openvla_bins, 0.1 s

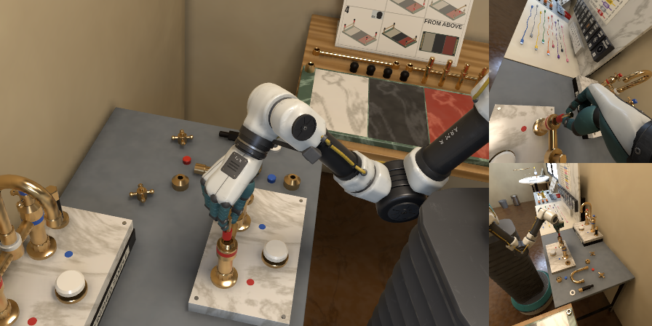R -29 105 949, -11 73 67, -64 46 -61, 0, tips 16 35 124, 16 57 126, 6 44 67, -10 42 59, -22 40 54. Base. Camera 938, 8 -72 -69

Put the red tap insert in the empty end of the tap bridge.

128 129 128 128 128 128 0 128 126 128 128 129 128 128 128 128 128 128 128 128 127 129 128 128 128
